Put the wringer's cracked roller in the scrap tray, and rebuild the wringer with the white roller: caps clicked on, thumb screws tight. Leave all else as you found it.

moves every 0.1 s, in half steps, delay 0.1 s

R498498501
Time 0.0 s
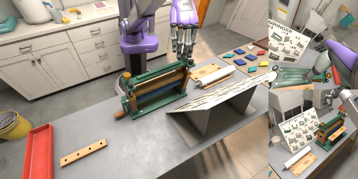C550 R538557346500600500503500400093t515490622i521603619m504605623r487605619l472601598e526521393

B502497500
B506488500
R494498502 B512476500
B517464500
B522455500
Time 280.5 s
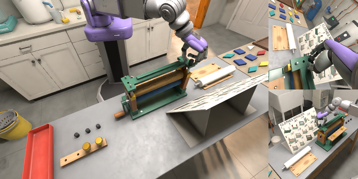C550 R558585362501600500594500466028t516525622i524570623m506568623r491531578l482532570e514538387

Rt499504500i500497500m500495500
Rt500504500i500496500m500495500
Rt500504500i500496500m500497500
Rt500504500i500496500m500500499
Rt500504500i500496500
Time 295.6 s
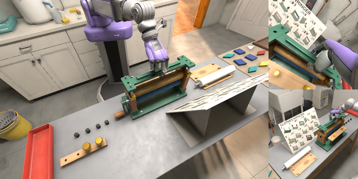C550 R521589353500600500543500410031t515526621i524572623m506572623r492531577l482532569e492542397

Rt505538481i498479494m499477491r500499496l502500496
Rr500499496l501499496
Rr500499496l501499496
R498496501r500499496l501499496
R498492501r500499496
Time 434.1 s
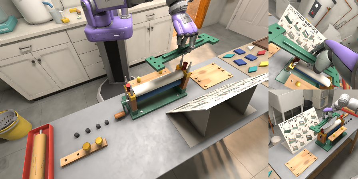C550 R546573365500600501543500410029t515524622i527568623m506570622r492528564l483531556e512528406

R426500464
R434504467m501483493
R440508472
R446510478
R455512483
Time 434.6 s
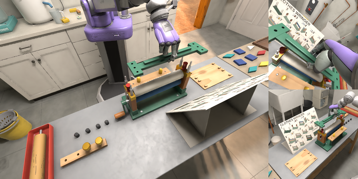C550 R528575356500600501543501410029t518524623i524569624m507568622r492528564l483531556e497530399

R470512488t503542479i496472491m499484494
R485514493
R495514498
R498512501
R498504501
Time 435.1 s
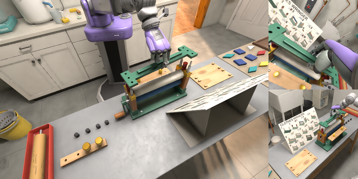C550 R522580353500600501543501410029t514525622i527568623m508570623r492528564l483531556e492534396

Rt508541479i493472491m498481492
hold
hold
hold
Rt509542479
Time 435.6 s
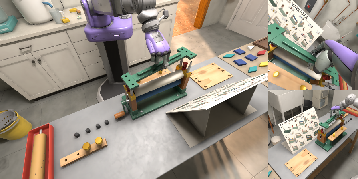C550 R522581352500600501543501410029t515524622i527568623m508570623r492528564l483531556e492535396

R497494503
hold
R497492503
hold
hold
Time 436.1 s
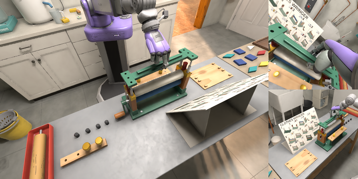C550 R521581353500600501543501410029t517524623i527568624m508569623r492528564l483531556e492535397

Rt506542478i493471490m498483493
hold
R496492501499502503500i498472491m498483493
R497492499t505542479i504475493m499485494
R497492497t499542479i502473492m499487495
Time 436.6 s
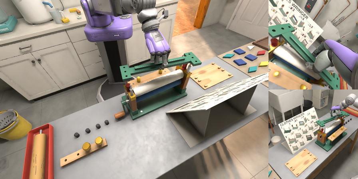C550 R521581353499600500542501409028t523524622i518569623m506567622r492528564l483531556e492535397

R497494497500502500500t496542479i498472491m499487495
R496494500499502503500
R498494501499502503500
Rt500541479m499484493
R496494501
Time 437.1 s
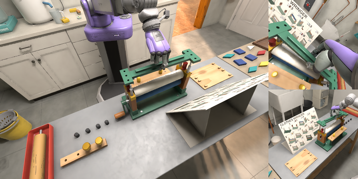C550 R521580352497600500541501409029t519525622i521569623m507569623r492528564l483531556e493534396

R494496502
R496498501
R498498501
hold
hold
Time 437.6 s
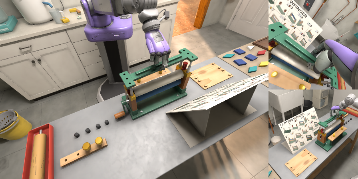C550 R521581352497600500540501409029t515525622i521569623m507570623r492528564l483531556e493535396

R497496503
hold
R499496503498502501500
hold
R499496503496500501500
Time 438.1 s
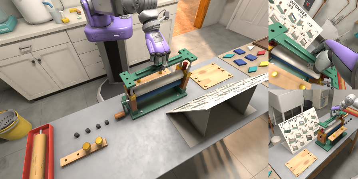C550 R521581352497600499540501408029t515525622i521569623m507570623r492528564l483531556e493535397

hold
R499494503496500501500
R499492503496500501500
R499494503496500501500t504540480i499473492m499481493
R499494503
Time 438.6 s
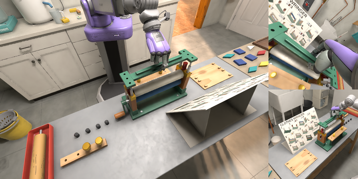C550 R521581352496600496540498408029t515525622i522569623m507570623r492528564l483531556e494536398

R499494503498500501500
hold
hold
R497492503t507539482i497476493m497481492
R496490501t507536484i497477493m497482493
